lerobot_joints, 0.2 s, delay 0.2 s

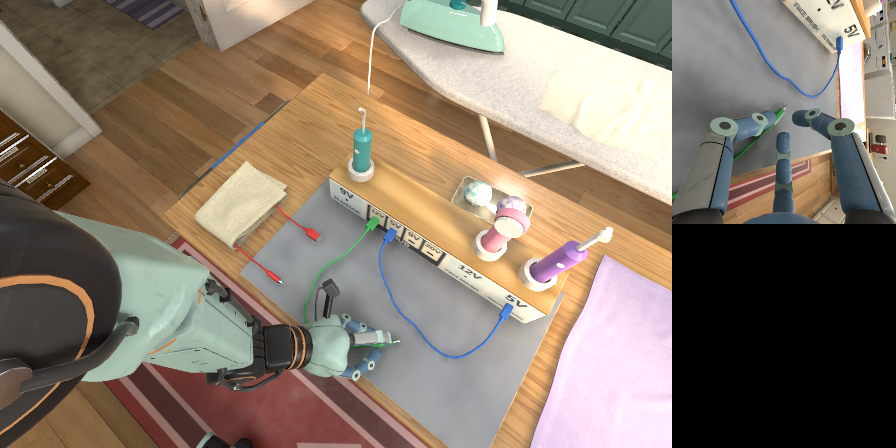R joints -1 52 127 51 -54 62, 471 -144 48, 49 -61 -62, -48 -78 40, 23, tips 0 -19 146, 17 10 146, -17 9 146. Torso joints 322. Base. Camera 379 -141 661, 37 25 -89, 51 -86 -3
{"j1.pos": -1.5, "j2.pos": 51.7, "j3.pos": 127.1, "j4.pos": 51.1, "j5.pos": -53.5, "j6.pos": 62.3, "grip.pos": 16, "thumb_x.pos": 0.0, "thumb_y.pos": -19.3, "thumb_z.pos": 146.3, "index_x.pos": 16.7, "index_y.pos": 9.9, "index_z.pos": 146.4, "middle_x.pos": -17.1, "middle_y.pos": 9.2, "middle_z.pos": 146.3, "t1.pos": 321.9, "forward.pos": 0.0, "left.pos": 0.0, "turn_left.pos": 0.0}

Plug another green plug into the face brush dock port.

{"j1.pos": -0.9, "j2.pos": 52.1, "j3.pos": 126.4, "j4.pos": 50.5, "j5.pos": -53.4, "j6.pos": 62.1, "grip.pos": 16, "thumb_x.pos": 0.0, "thumb_y.pos": -19.5, "thumb_z.pos": 146.3, "index_x.pos": 17.0, "index_y.pos": 10.2, "index_z.pos": 146.5, "middle_x.pos": -17.3, "middle_y.pos": 9.3, "middle_z.pos": 146.4, "t1.pos": 321.9, "forward.pos": 0.0, "left.pos": 0.0, "turn_left.pos": 0.0}
